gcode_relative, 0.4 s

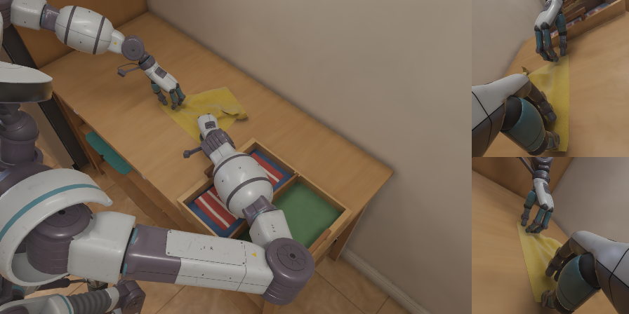R 643 11 28, 18 26 -95, 54 78 32, 27, tips 20 35 153, 29 83 154, 6 84 155. L 659 253 22, 2 -2 -100, -38 93 -3, 20, tips 21 -37 154, 30 -78 155, 6 -78 154. Base. Camera 104 -692 1114, 41 42 -81, 71 -71 -1

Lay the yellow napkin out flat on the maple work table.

T1 G91 G1 X-15.6 Y1.2 Z0.5 A-0.1 B0.2 C0.0 S37.8
T1 M100 (thumb) 0.9 -1.2 -0.6
T2 G91 G1 X-16.6 Y2.1 Z-0.4 A0.0 B0.0 C0.0 S25.4
T2 M100 (thumb) 0.8 -0.2 -0.9
